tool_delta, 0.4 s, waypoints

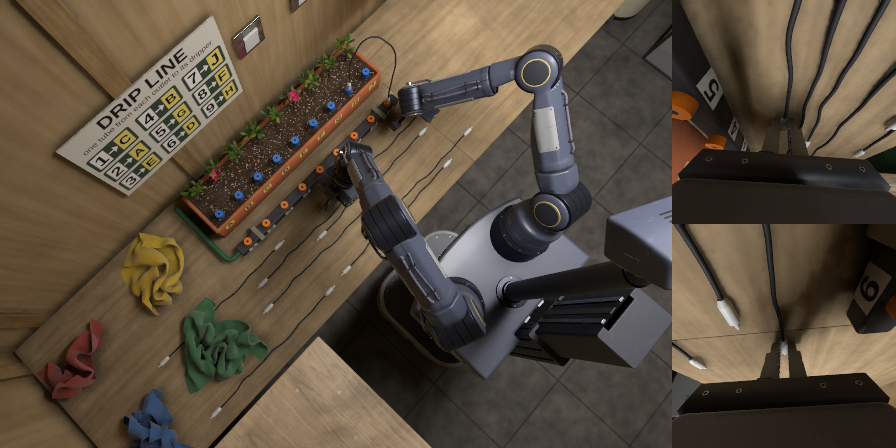R 279 1290 646, 34 87 36, -72 0 69, 11. L -22 1291 330, -35 86 -36, 73 0 -69, 11. Base. Camera 1307, 0 98 21, 100 0 0

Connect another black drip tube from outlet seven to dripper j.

R435509405498549509489 L509500376510541465489 B500500500
